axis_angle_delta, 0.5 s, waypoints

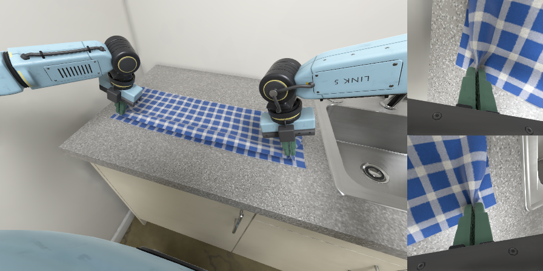R 444 -114 37, 0 -40 -92, -1 -92 40, 3. L 455 437 39, -1 40 -92, 0 -92 -40, 2. Camera 97 24 398, 66 21 -72, 30 -95 0

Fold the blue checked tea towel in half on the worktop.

right position: -0.2 0.0 -0.4; rotation: -0.09 0.63 0.77 0.3; gripper: 0.5
left position: -0.1 0.0 -0.4; rotation: -0.42 -0.54 -0.73 0.3; gripper: 0.0
